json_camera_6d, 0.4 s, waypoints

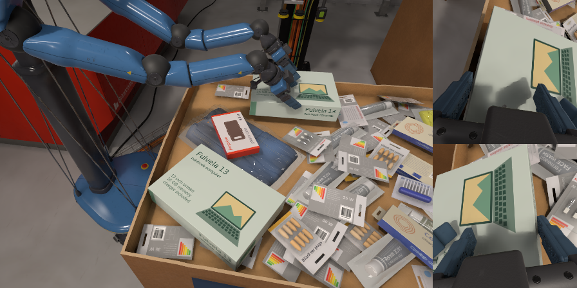R 289 -183 989, 72 35 60, -2 87 -49, 94. L 317 -290 1087, 69 65 31, -13 54 -83, 94. Camera 728, -1 -68 -73
{"right": {"position": [0.289, -0.183, 0.989], "rotation": [0.691, -0.343, -0.637, -0.018, 0.872, -0.489], "gripper": 0.094}, "left": {"position": [0.317, -0.290, 1.087], "rotation": [0.709, -0.536, -0.459, -0.134, 0.536, -0.834], "gripper": 0.094}}

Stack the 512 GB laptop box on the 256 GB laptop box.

{"right": {"position": [0.290, -0.210, 0.979], "rotation": [0.681, -0.344, -0.647, 0.009, 0.887, -0.463], "gripper": 0.094}, "left": {"position": [0.315, -0.297, 1.060], "rotation": [0.705, -0.545, -0.455, -0.155, 0.508, -0.847], "gripper": 0.094}}
